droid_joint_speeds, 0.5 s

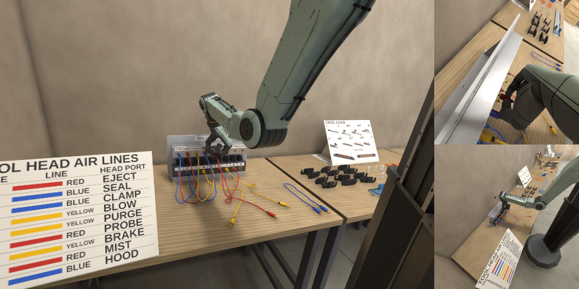R joints 38 19 81 -18 -98 103, 484 -373 141, 34 13 -93, -72 -60 -34, 0, tips 23 42 128, 25 68 130, 8 54 77, -13 51 68. Torso joints 831. Base. Camera 103 386 491, 41 -85 -32, -89 -45 6

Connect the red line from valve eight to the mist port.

[0.00, 0.03, -0.04, 0.00, 0.03, -0.01, 1.00, 0.000, 0.000, 0.000, -0.001, -0.003, 0.001, 0.000, 0.000, -0.003, 0.000, 0.000, -0.002, 0.000, 0.000, 0.000, 0.000]
